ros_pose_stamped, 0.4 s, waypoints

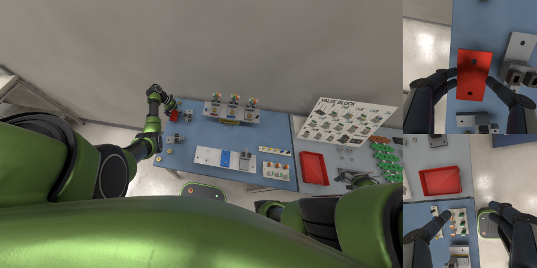R 241 -567 258, 8 -16 -98, -100 0 -8, 67, tips 0 -43 145, 12 42 146, -12 42 146. L 607 316 59, 1 0 -100, 8 -100 0, 48, tips 0 36 144, 12 -29 146, -12 -29 146. Base. Camera 96 12 884, 43 8 -90, 19 -98 0
right_pose: {position: {x: 0.2410, y: -0.5667, z: 0.2580}, orientation: {x: 0.704, y: -0.705, z: 0.083, w: 0.029}}
right_gripper: {position: 0.0672}
right_thumb: {thumb_x: 0.0000, thumb_y: -0.0426, thumb_z: 0.1452}
right_index: {index_x: 0.0115, index_y: 0.0417, index_z: 0.1462}
right_middle: {middle_x: -0.0115, middle_y: 0.0417, middle_z: 0.1463}
left_pose: {position: {x: 0.6074, y: 0.3161, z: 0.0585}, orientation: {x: 0.999, y: 0.042, z: 0.003, w: 0.002}}
left_gripper: {position: 0.0479}
left_thumb: {thumb_x: 0.0000, thumb_y: 0.0364, thumb_z: 0.1443}
left_index: {index_x: 0.0115, index_y: -0.0286, index_z: 0.1461}
left_middle: {middle_x: -0.0115, middle_y: -0.0287, middle_z: 0.1462}
base: {forward: 0.0000, left: 0.0000, turn_left: 0.000}

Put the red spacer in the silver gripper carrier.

right_pose: {position: {x: 0.2400, y: -0.5675, z: 0.2574}, orientation: {x: 0.704, y: -0.705, z: 0.083, w: 0.028}}
right_gripper: {position: 0.0676}
right_thumb: {thumb_x: 0.0000, thumb_y: -0.0424, thumb_z: 0.1447}
right_index: {index_x: 0.0115, index_y: 0.0425, index_z: 0.1462}
right_middle: {middle_x: -0.0115, middle_y: 0.0421, middle_z: 0.1464}
left_pose: {position: {x: 0.4959, y: 0.1960, z: 0.1105}, orientation: {x: 1.000, y: 0.027, z: -0.001, w: 0.001}}
left_gripper: {position: 0.0333}
left_thumb: {thumb_x: 0.0000, thumb_y: 0.0116, thumb_z: 0.1383}
left_index: {index_x: 0.0115, index_y: -0.0088, index_z: 0.1408}
left_middle: {middle_x: -0.0115, middle_y: -0.0082, middle_z: 0.1406}
base: {forward: 0.0000, left: -0.0001, turn_left: 0.000}
